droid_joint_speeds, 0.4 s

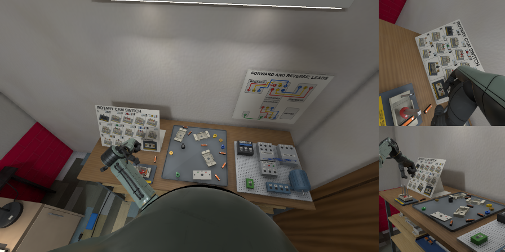R joints -58 11 97 -28 -83 15, 445 391 145, 13 -31 -94, 84 54 -6, 29, tips 22 23 130, 22 90 133, 8 53 90, -13 49 80. Torso joints 844. Base. Camera 103 15 953, 60 13 -79, 21 -98 0

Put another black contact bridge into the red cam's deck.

[0.38, -0.06, 0.12, 0.72, 0.25, -0.93, 0.87, 0.001, 0.015, -0.001, 0.001, -0.020, 0.000, 0.000, 0.000, 0.000, 0.000, 0.000, 0.000, 0.000, 0.000, 0.000, 0.000]
